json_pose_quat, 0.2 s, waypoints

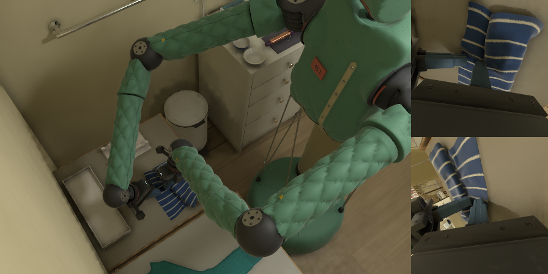R 715 -164 816, -67 -1 -74, 74 1 -67, 0. L 668 -165 819, 35 1 -94, -94 -1 -35, 0. Base. Camera 908 455 2224, -29 -44 -85, -84 55 0
{"right": {"position": [0.715, -0.164, 0.816], "rotation": [0.254, -0.656, -0.663, 0.256], "gripper": 0.000}, "left": {"position": [0.668, -0.165, 0.819], "rotation": [0.128, -0.699, 0.692, -0.125], "gripper": 0.000}, "base": [0.000, 0.000, 0.000]}

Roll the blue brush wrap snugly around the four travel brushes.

{"right": {"position": [0.714, -0.164, 0.815], "rotation": [0.254, -0.656, -0.664, 0.254], "gripper": 0.005}, "left": {"position": [0.664, -0.166, 0.818], "rotation": [0.118, -0.701, 0.694, -0.115]}}
